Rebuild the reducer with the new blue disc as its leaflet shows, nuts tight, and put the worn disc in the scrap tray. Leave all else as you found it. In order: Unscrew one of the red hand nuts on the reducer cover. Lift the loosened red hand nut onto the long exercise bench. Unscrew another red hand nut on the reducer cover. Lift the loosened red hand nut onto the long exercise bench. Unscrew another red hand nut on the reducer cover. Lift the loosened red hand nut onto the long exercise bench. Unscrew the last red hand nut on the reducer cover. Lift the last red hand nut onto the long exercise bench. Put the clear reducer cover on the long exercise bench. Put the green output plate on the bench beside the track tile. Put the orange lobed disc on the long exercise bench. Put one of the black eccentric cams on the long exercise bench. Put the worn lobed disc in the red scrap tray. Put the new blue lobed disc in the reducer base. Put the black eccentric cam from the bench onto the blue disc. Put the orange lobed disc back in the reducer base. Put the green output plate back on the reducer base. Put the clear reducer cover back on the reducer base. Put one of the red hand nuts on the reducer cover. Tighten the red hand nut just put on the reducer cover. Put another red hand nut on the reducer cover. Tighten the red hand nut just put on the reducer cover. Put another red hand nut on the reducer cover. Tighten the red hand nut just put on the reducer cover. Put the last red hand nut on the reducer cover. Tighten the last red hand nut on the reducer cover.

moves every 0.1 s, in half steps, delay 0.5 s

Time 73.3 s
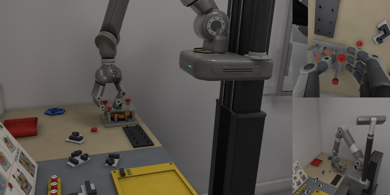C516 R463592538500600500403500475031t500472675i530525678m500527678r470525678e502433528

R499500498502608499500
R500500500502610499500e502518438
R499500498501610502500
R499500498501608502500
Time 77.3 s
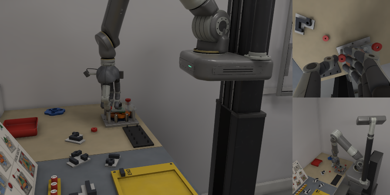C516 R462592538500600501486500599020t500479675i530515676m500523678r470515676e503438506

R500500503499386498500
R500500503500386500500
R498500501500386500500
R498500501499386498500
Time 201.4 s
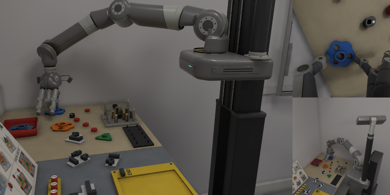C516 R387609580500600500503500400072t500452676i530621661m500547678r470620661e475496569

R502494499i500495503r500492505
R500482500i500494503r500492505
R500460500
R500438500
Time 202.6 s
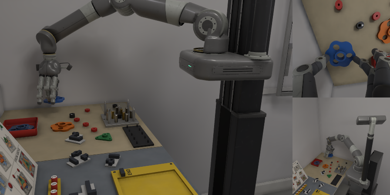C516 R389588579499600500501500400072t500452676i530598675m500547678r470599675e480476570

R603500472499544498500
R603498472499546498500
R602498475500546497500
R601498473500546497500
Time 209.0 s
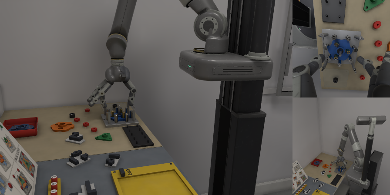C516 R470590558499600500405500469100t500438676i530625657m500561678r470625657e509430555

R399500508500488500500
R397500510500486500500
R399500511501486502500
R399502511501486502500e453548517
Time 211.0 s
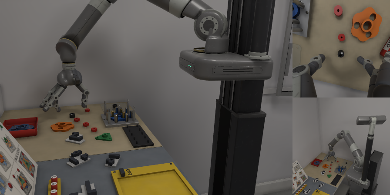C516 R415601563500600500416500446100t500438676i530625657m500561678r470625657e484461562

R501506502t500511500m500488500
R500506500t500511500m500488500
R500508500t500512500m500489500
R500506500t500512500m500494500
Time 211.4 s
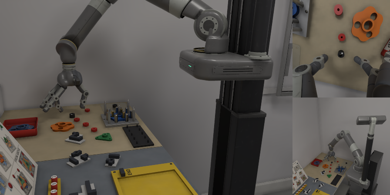C516 R415602563500600500416500446078t500447676i530625657m500549678r470625657e484462562

R501506502t500503499m500495499
R501506502t500513497i500497502m500480494r500496504
R500506500t500505500i500499500m500499500r500501500
R500504500t500511498i500499501m500487497r500497503
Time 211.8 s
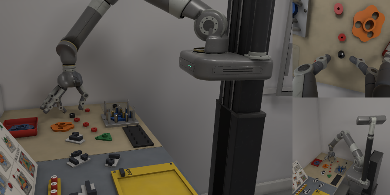C516 R415604563500600500416500446051t500458676i530625657m500533678r470625657e483463562

R500506500t500500501i500502498m500510503r500501499
R500514500r500501499
R500522500
R500520500i500505496r500503497
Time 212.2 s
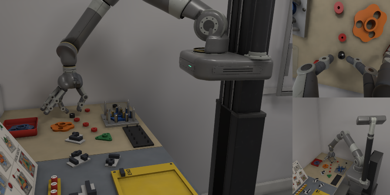C516 R415605564500600500416500446027t500469675i530622659m500519675r470624658e483464562

R500512500i500505496r500503497
R500506500
hold
hold
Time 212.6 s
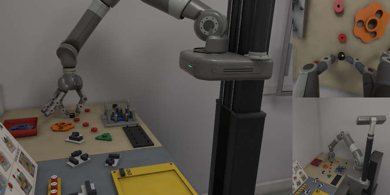C516 R415608564500600500416500446035t500470676i530620661m500528678r470622659e482466562

hold
Rt500507500m500492500r500503498
Rt500512500m500487500
Rm500487500
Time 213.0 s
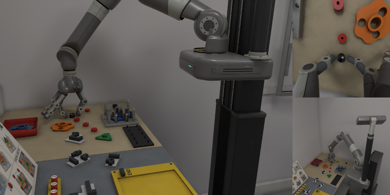C516 R415610564500600500416500446036t500469676i530624658m500529678r470622659e481467562

Rt500501500m500497499
Rt500504498i500498501m500492496r500498502
Rt500508496i500494505m500484493r500493506
Rt500512495i500493506m500481492
Ri500492506m500482493r500492506
R502496499t500512496i500492506m500481493r500492506
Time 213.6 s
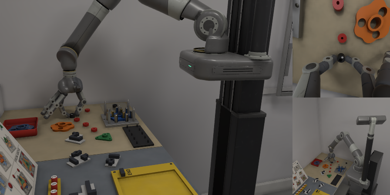C516 R415610564500600500416500446021t500476676i530625657m500521680r470624657e481467562

R500488500i500492506r500492506
R500472500i500492505r500492505
R500452500i500492505r500492505
R502430499i500492505r500492505
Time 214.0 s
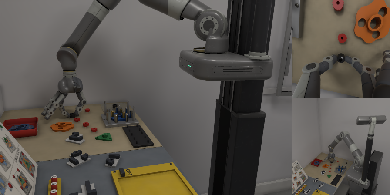C516 R415610564500600500416500446020t500477675i530619662m500520678r470618662e481467562

R504412499i500492505r500492505
R517408498499498498500i500492504r500492504
R536418495499496498500
R557440493500494500500
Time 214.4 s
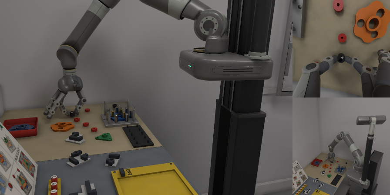C516 R415607564500600500416500446020t500477675i530611668m500520678r470610668e482465562

R579462487502492499500i500496501r500496501
R595480484500490497500
R600492485499488498500
R603500485499488498500
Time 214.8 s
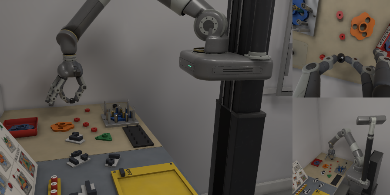C516 R416589563500600500416500445020t500477675i530601674m500520678r470601674e489453561

R606500485500490497500
R605500483500490497500
R600502485499488498500
R589510487499490498500
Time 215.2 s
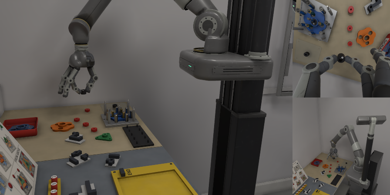C516 R433580561499600500420500440020t500477675i530595676m500520678r470595676e501439560

R567522489500494497500
R542536493500496497500
R520550496
R507544499500498500500
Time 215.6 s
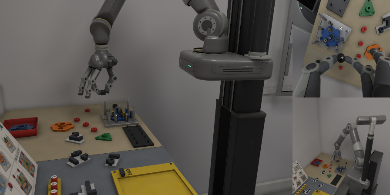C516 R459580557500600500426500433020t500477675i530594676m500520678r470594676e514427557

R501522502
hold
hold
hold
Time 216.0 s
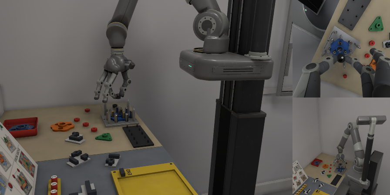C516 R472586555500600500429500429020t500477675i530594676m500520678r470594676e512428557

R499502498
R499506498500502500500
R497510500500504500500
R498510501
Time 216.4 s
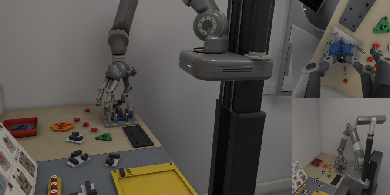C516 R472590555500600500430500429020t500477675i530594676m500520678r470594676e510430557

R500510500
R502512499
R502512499
R500510500
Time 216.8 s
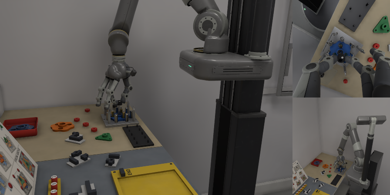C516 R472591555500600500429500429020t500477675i530594676m500520678r470594676e509431557

R500510500
R500512500
R500512500
R500510500
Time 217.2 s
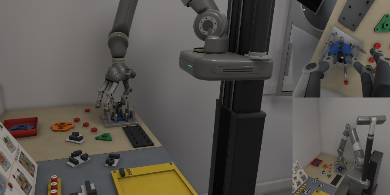C516 R472594555500600500429500430020t500477675i530594676m500520678r470594676e507432557

R500510500
R500510500
R500510500
R500510500
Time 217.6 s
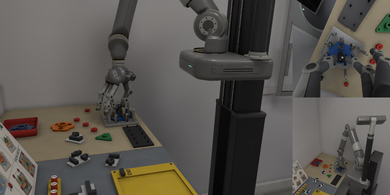C516 R472596555500600500429500430020t500477675i530594676m500520678r470594676e505434557

R500512500
R500512500
R500510500
R500510500
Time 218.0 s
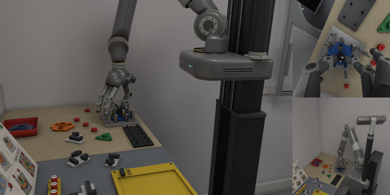C516 R472598555500600500429500430020t500477675i530594676m500520678r470594676e503435557

R500510500
R500506500
R500502500
hold
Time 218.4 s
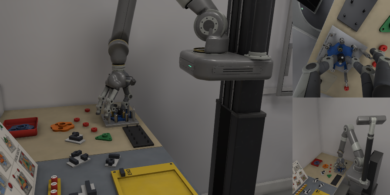C516 R472601555500600500429500430020t500477675i530594676m500520678r470594676e501437556

hold
Rt500507498m500489496
R500498500t500501500m500498500
Rt500499500m500501500
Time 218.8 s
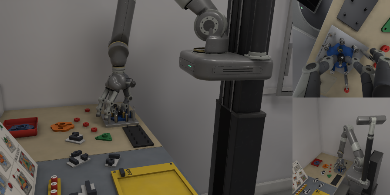C516 R472603555500600500429500430019t500477675i530594676m500520678r470594676e499439556

R500496500t500497500m500502500
R500488500t500497500m500503500
R500474500
R500452500i500506498m500503500r500506498
R500436500i500518491r500518491
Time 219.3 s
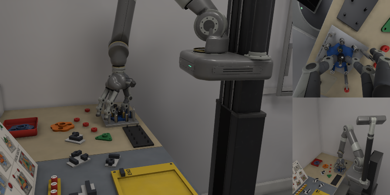C516 R472603555500600500429500430021t500476676i530594676m500521678r470594676e499439556

R496430498500504500500i500518490r500520489
R488438495499510498500t500499500i500516490r500518488
R470458489499524498500i500514489r500514489
R450476482499538498500i500511491r500510492
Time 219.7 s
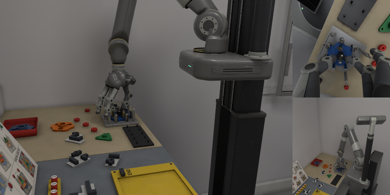C516 R472597555500600500429500430028t500473676i530595675m500524678r470595676e504434556

R431490472502556499500i500508494r500507495e472514477
R417498469502568499500e457524469
R409502465500574500500i500502499
R408500464498574501500
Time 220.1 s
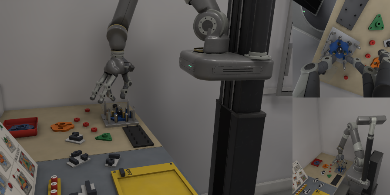C516 R468583554500600500422500437030t500473676i530616664m500525678r470617663e514427555

R408500464501574502500
R409500465501574502500
R408500464500574503500
R409502465500574503500
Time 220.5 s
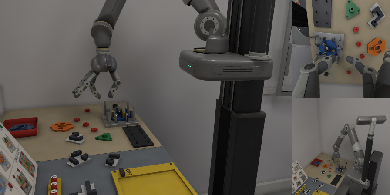C516 R454582548501600500403501474030t500472676i530625657m500525678r470624657e509429551

R416512467501568502500
R423528469501562502500
R439548476500548503500
R458562486500534503500
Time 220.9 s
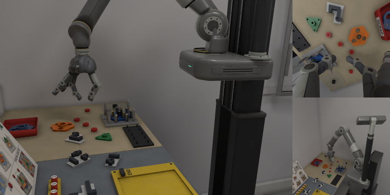C516 R431582539501600500408501539030t500472676i530625657m500525678r470624657e496439538

R478564493500518503500
R492558499500506503500
R498536501
hold
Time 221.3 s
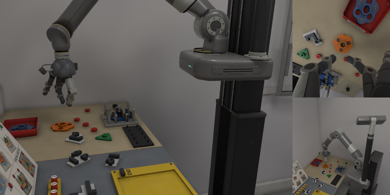C516 R415587533501600500433500574030t500472676i530625657m500525678r470624657e488448530

hold
R502498499500500500500
R500500500
hold
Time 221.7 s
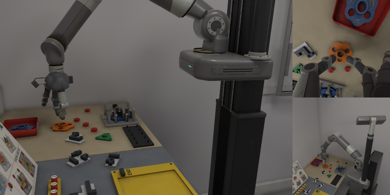C516 R411600531501600500442500582030t500472676i530625657m500525678r470624657e480460527

hold
hold
R500506500t500492500m500508500
R501512502t500484500m500517500
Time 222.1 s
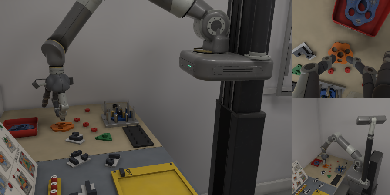C516 R411600531500600500442500582030t500472676i530625657m500525678r470624657e480461527

R501516502500502500500t500476500m500524500
R501516502t500479500m500520500
R501514502
R500512500
R500518500
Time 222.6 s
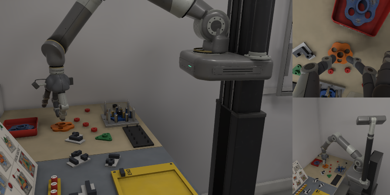C516 R411601531500600500442500582032t500471676i530625657m500527678r470624657e480461527

R500524500
R500520500
R500512500
hold
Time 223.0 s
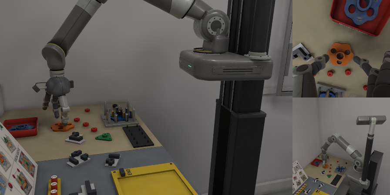C516 R411604532500600500443500582080t500448676i530625657m500551679r470624657e478464528

R500502500
hold
hold
Rt500504500m500496500
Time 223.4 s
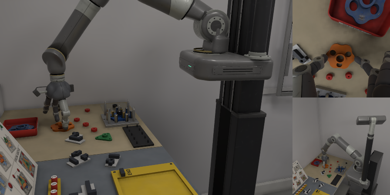C516 R411609532500600500443500582082t500446676i530625657m500552679r470624657e477466528

Rt500512500m500488500
hold
Rt500512500m500488500
Rt500502499m500497499
Rt500505499i500497503m500490498r500497503
Rt500510498i500493506m500484497r500493506
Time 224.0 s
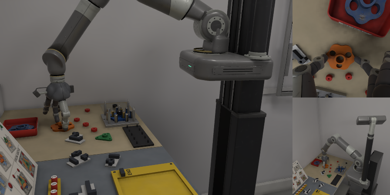C516 R411609532500600500443500582080t500447676i530625657m500550679r470624657e477467528

Ri500492506m500483497r500493506
Ri500492506r500492506
Ri500492506r500492506
Ri500492505r500492506
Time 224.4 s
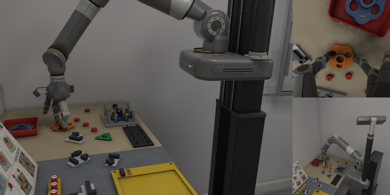C516 R411609532500600500443500582072t500452676i530624658m500546678r470624658e477466527

Ri500492505r500492505
R501500502i500492505r500492505
R501494502i500492505
R500482500i500492505r500494503
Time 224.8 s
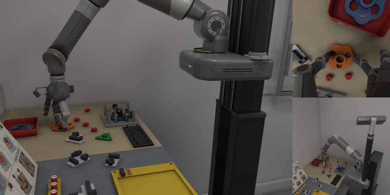C516 R411609532500600500443500582071t500451676i530614665m500546678r470614665e477466527

R500458500i500493504r500495503
R500436500
R504414502r500496502
R510402502500496500500
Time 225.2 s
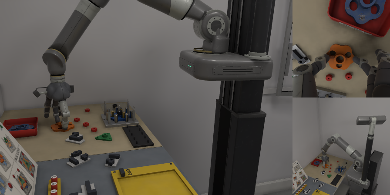C516 R411609532500600500443500582071t500451676i530606671m500546678r470606671e477466527

R525410507500490500500
R544430515499482498500i500499500r500498501
R568454526500474497500
R585474534500468497500
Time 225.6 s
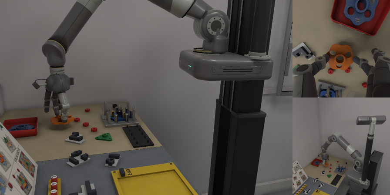C516 R411595532500600500443500582071t500451676i530598675m500546678r470600674e482457527

R595488537500464497500i500498501r500499500e550448539
R598496537500462500500
R599500538500462500500
R601500537500464497500r500499500
